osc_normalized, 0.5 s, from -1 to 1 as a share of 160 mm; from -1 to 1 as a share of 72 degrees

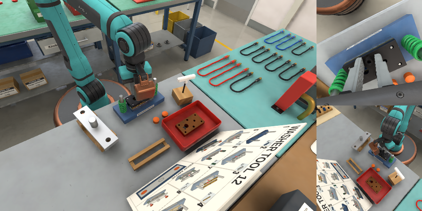R 452 136 77, 0 0 -100, 15 99 0, 21. Camera 892 -63 575, -51 37 -77, 52 85 6

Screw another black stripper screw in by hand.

[0.000, -0.003, 0.000, 0.007, -0.003, 0.460, 0.62]
